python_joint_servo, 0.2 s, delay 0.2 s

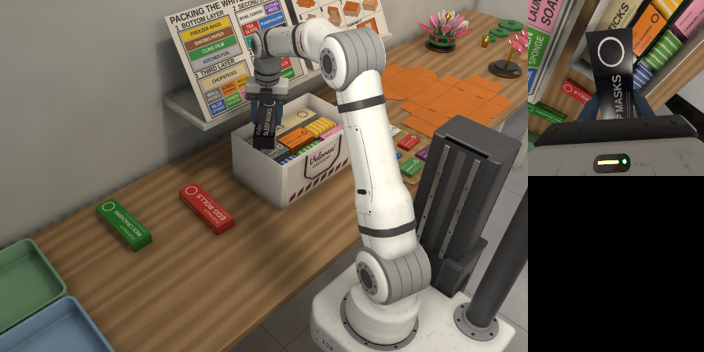R joints 108 28 87 0 66 30, -119 -543 264, 1 0 -100, -66 75 0, 57. Torso joints 481. Base. Camera 620 241 986, -52 -55 -65, -73 68 0
arm.servo_j([1.892, 0.486, 1.512, 0.007, 1.150, 0.520])
arm.gripper.move(0.057)
torso.move(0.481)
base.move(0.000, 0.000, 0.000)

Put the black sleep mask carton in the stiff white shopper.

arm.servo_j([1.973, 0.603, 1.362, 0.006, 1.176, 0.756])
arm.gripper.move(0.051)
